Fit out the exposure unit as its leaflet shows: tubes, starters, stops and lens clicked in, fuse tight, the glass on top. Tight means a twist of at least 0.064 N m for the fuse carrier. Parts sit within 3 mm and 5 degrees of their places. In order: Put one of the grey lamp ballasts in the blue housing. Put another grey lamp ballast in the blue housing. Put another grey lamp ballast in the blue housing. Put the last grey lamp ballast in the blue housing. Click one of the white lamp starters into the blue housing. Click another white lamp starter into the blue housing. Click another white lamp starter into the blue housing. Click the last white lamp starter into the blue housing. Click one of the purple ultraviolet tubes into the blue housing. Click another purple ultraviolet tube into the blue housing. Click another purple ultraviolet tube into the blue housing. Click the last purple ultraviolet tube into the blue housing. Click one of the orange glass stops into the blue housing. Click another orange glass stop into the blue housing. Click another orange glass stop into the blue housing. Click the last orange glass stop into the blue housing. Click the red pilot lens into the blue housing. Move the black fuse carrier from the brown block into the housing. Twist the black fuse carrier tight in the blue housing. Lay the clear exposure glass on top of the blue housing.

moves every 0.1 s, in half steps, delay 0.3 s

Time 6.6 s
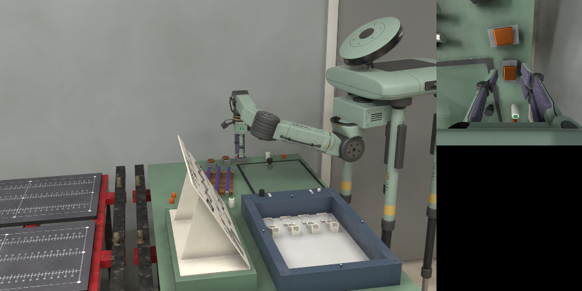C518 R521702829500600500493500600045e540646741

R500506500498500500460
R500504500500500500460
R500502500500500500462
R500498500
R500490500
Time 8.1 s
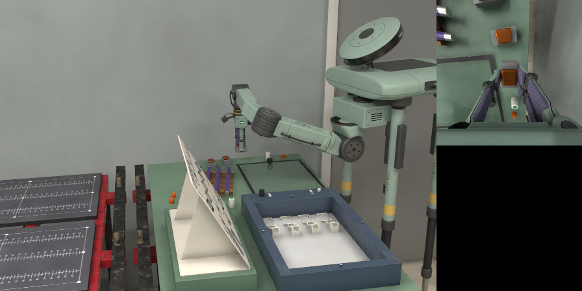C518 R521694829500600500493500600030e541642741

R507478489500504500500
R519456472500508500500
R539448446502514502500
R556454420502520502500e536494416
R566466403502524500500e542508401
R569474392502528500500e551518392
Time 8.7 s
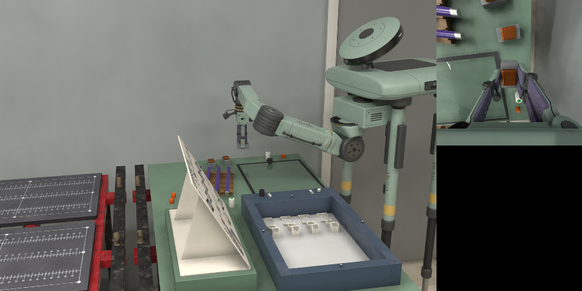C518 R525687823499600501499499600030e544639735

R569484390502530500500e555530394
R567488387502534500500e566534395
R565490385502536498500e587524392
R563492387502536498500e606514399
R561494385502538498500e631504402
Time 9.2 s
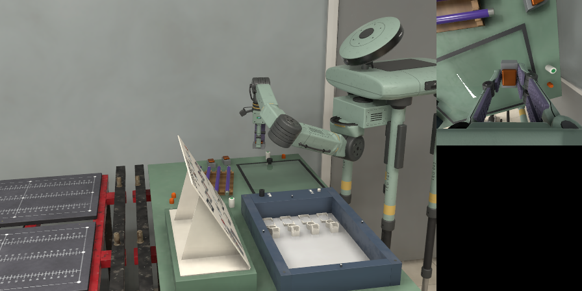C518 R541681798498600504522496598030e555642713

R555494392502536498500e634506416
R533494434502524498500e586506453
R511498475
hold
hold
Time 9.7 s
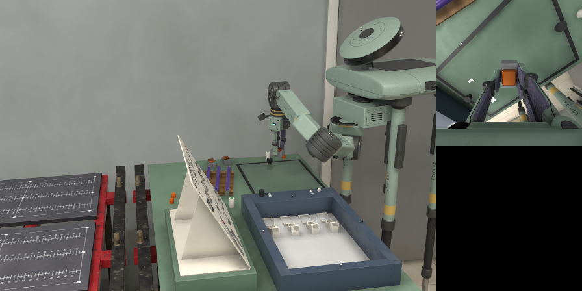C518 R556679770499600507551494586030e584647687

hold
Re526472499
Re551442503
Re561430508
Re564430514
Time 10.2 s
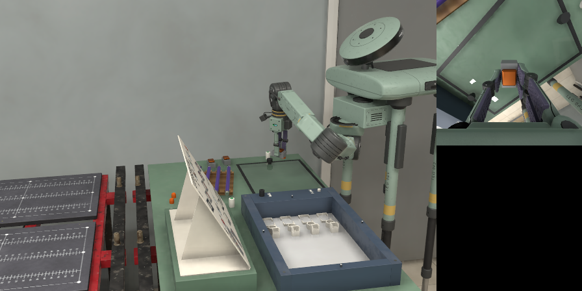C518 R556679769500600507553493584030e588647685

Re562430520
Re559434524
Re557436528
Re540458522
hold
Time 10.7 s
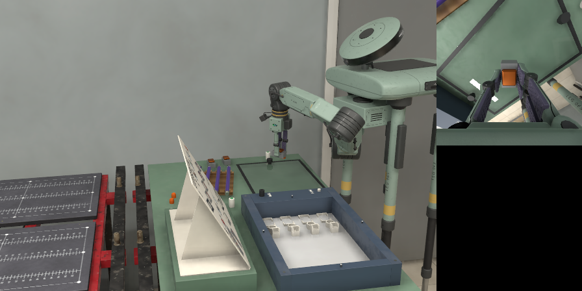C518 R556679769501600507553494585030e603630688

hold
R523496451502516500500
R547494405504532500500
R554496378506540499500
R550500378504540498500
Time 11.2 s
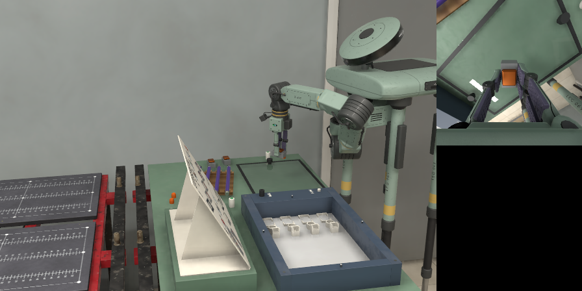C518 R557679768500600507554494584030e611621692

R546502379502540498500e596580476
R546502377502540498500e619530508
R544502377502538496500e624492530
R539504375502536496500e611478541
R537508374502536498500e593472545
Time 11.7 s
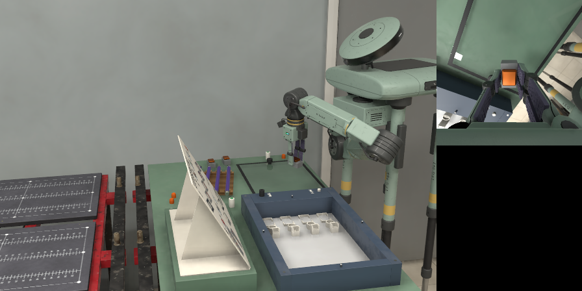C518 R571679733504599512582489556030e640648679

R535510374502534498500e568476539
R531514374500530498500e543488526
R528520377500528498500e528490519
R526526383500524498500e517496510
R522534399500520498500e509490509
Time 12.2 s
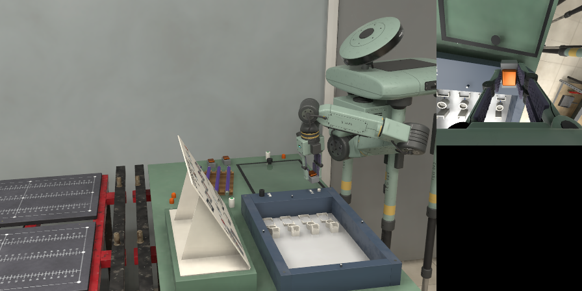C518 R580681704510599513594486531030e660644688

R513546430498514498500e504498504
R506554459498508498500e504514496
R502552484498504500500e503522494
R502544496
R502530500
